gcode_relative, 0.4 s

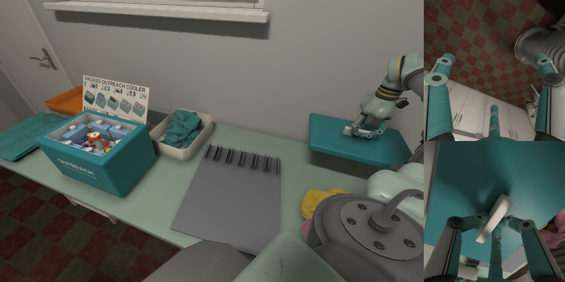R 163 -812 214, 0 0 -100, -50 87 0, 10, tips 0 -19 146, 5 8 142, -6 8 141. L 412 463 451, 0 0 -100, 0 -100 0, 142, tips 0 82 147, 71 -41 147, -71 -41 147. Base. Head -38 41. Camera 90 -55 638, 59 -46 -66, -62 -79 0

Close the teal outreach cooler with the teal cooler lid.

T1 G91 G1 X0.2 Y0.0 Z54.7 A0.0 B0.0 C0.0 S22.3
T1 M100 (thumb) 0.0 0.2 -0.9
T1 M100 (index) 2.0 -1.2 2.1
T1 M100 (middle) -2.0 -0.8 1.5
